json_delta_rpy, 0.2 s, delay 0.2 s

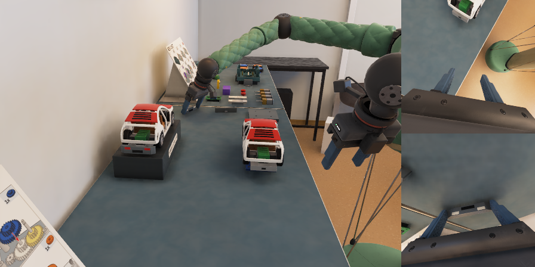R 915 -52 868, 40 -12 -91, 28 96 -1, 97. L 337 632 1025, 22 -38 -90, -87 -50 0, 60. Camera 418 1312 1336, 29 -88 -38, -95 -32 1

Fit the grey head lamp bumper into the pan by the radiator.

{"right": {"position": {"x": 0.1, "y": 0.3, "z": 2.5}, "grip": 0.79}}
